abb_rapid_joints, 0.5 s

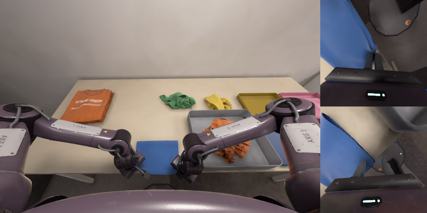R joints 77 33 -120 129 -61 -36 41, 249 -106 22, 7 8 -99, -67 -74 -11, 47. L joints 75 40 -118 126 -60 -34 40, 266 109 15, 5 -5 -100, -77 63 -7, 6. Torso joints 770. Base. Head 0 50. Camera 129 -15 680, 64 1 -77, 0 -100 -1
T_ROB_R: MoveAbsJ [76.9,33.4,-120.3,128.5,-61.0,-35.6,40.8], vmax, fine, tool0;
T_ROB_R: g_MoveTo 47.2;
T_ROB_L: MoveAbsJ [74.9,39.7,-118.0,126.1,-59.9,-33.6,40.4], vmax, fine, tool0;
T_ROB_L: g_MoveTo 6.0;
Set_torso [769.8];
Set_base [0.0,0.0,0.0];
Set_head [0.1,50.1];

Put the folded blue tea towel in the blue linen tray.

T_ROB_R: MoveAbsJ [76.6,32.9,-119.7,128.8,-61.0,-36.5,42.7], vmax, fine, tool0;
T_ROB_L: MoveAbsJ [74.4,39.4,-118.3,125.1,-59.3,-34.0,39.9], vmax, fine, tool0;
T_ROB_L: g_MoveTo 7.1;
Set_base [0.1,0.0,0.0];
